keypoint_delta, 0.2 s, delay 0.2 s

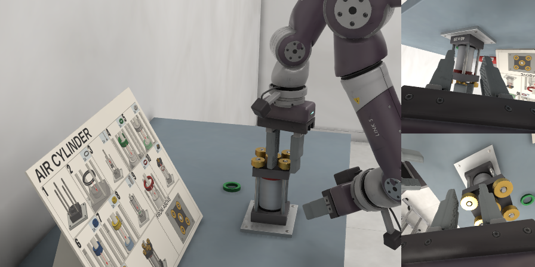R 161 492 1163, 0 100 -1, -88 0 47, 35. L 223 545 1084, -44 57 69, -85 0 -53, 42. Base. Camera 633, 0 35 94, 100 -1 0

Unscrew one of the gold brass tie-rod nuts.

R504501499471500525528499476 L500500500
